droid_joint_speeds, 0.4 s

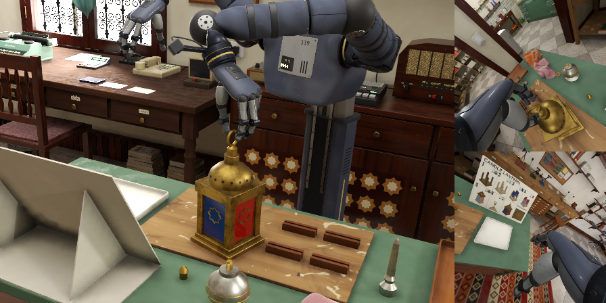R joints -13 136 27 121 102 -50 57, 473 -243 1155, 0 0 -100, 100 0 0, 96, tips 15 -12 123, 21 106 124, 4 106 125, -13 107 122, -28 104 102. L joints 114 18 -117 69 91 -107 131, 607 213 1073, 0 0 -100, -1 -100 0, 26, tips 15 -26 125, 24 -68 126, 7 -68 126, -10 -40 66, -21 -39 59. Torso joints 680. Base. Camera 1368 899 1433, -68 -63 -37, -69 72 4

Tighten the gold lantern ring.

[0.00, 0.00, 0.00, 0.00, 0.00, 0.00, 0.00, 0.00, 0.000, 0.000, 0.000, 0.000, 0.000, 0.000, 0.000, 0.000, 0.000, 0.000, 0.000, 0.000, 0.000, 0.000, 0.000, 0.00, 0.01, 0.00, 0.01, 0.00, 0.00, 0.00, 0.91, 0.000, -0.016, 0.000, 0.000, 0.022, 0.000, 0.000, 0.019, 0.000, 0.000, 0.000, 0.000, 0.000, 0.000, 0.000, 0.000, 0.000, 0.000, 0.000]
